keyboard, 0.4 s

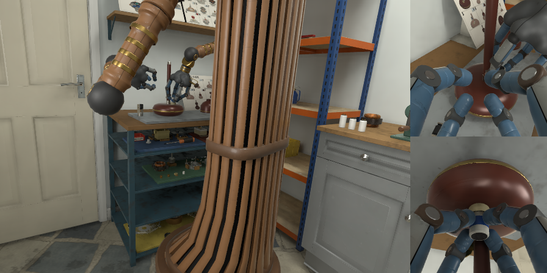R -182 152 1541, -35 92 18, -91 -28 -30, 22, tips 0 -19 178, 21 0 178, 0 22 179, -21 0 178. L -301 57 1431, 39 29 87, 73 -68 -10, 29, tips 0 24 179, 25 0 179, 0 -24 179, -24 0 179. Base. Camera 1123, 1 24 97, 100 -6 0

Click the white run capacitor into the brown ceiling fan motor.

R> d1 f1 z3 thumb 0 -9 4 index 13 1 6 middle 0 14 6 ring -12 -1 5 L> x1
